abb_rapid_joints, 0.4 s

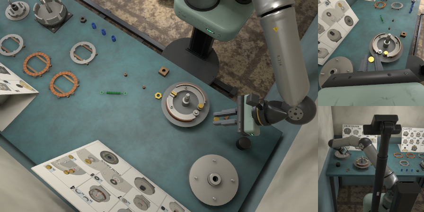R joints -45 47 9 69 -49 90 -54, 533 345 148, 35 -65 -67, -88 -47 -1, 17. Torso joints 485. Camera 811 318 863, -27 -19 -94, -58 81 0
MoveAbsJ [-44.7,46.6,8.9,69.5,-49.2,89.8,-54.1], vmax, fine, tool0;
g_MoveTo 16.8;
Set_torso [485.3];

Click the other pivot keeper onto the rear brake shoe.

MoveAbsJ [-43.9,34.5,10.8,90.7,-56.6,74.6,-56.4], vmax, fine, tool0;
g_MoveTo 0.0;
